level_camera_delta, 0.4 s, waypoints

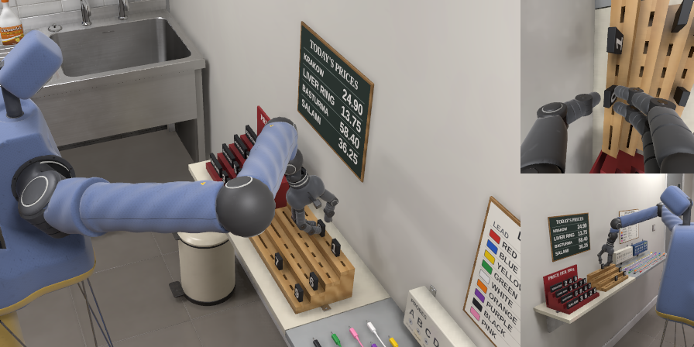R 181 1289 1588, 38 91 16, -84 41 -35, 22, tips 0 -23 177, 15 21 178, -15 22 178. Base. Camera 1449, 0 58 82, 100 -1 0

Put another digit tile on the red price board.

R501511500500500500500t500501499i500500500m500499500 B500500500
